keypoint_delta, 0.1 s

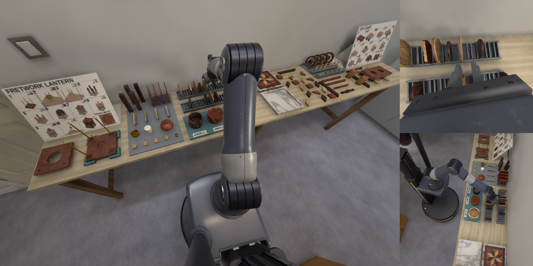R 66 549 752, -5 82 57, 87 -24 43, 24. Base. Head -12 57. Camera 1486, 0 84 54, 100 0 0

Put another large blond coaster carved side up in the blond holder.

R496503522482498495487509490 B500500500
